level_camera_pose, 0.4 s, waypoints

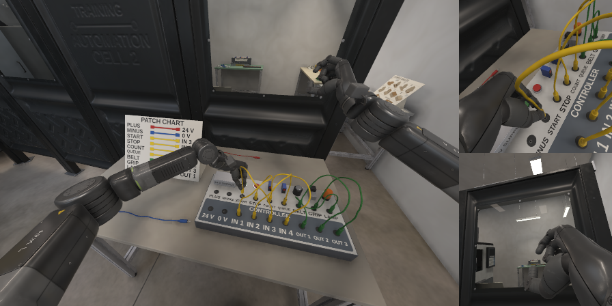R 245 99 510, -55 21 81, 38 -79 47, 13, tips 17 27 107, 17 66 108, 6 44 74, -10 40 66, -21 40 59. L 51 470 406, 23 94 -25, -74 0 -68, 0, tips 15 -36 126, 16 -52 126, 7 -45 63, -10 -43 56, -22 -42 51. Base. Head 0 34. Camera 1387, 0 61 80, 100 0 0
R561525377445521581538421547013t500500500i500500500m500500500r500500500l500500500 L513617351523594475426500432000t500500500i500500500m500500500r500500500l500500500 B500500500 E500500

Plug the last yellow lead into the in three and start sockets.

R561525377445522580538421548013 L513618352522594474426498432000t502481494i502514495m500501500r500501500
